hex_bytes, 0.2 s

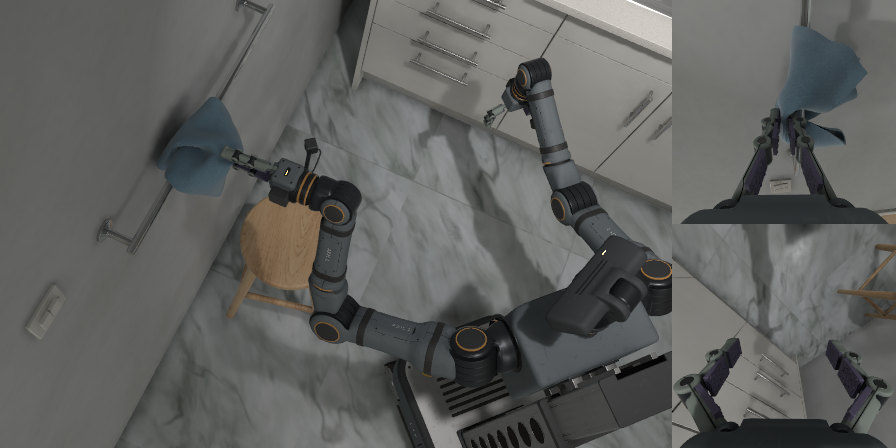R 625 1843 984, 0 100 0, -93 0 -36, 106. L -70 1399 639, -91 8 41, 7 100 -3, 9. Camera 2584, 9 94 34, 100 -9 0

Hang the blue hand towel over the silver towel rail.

8008008008008008000007FE94D810800800800F23
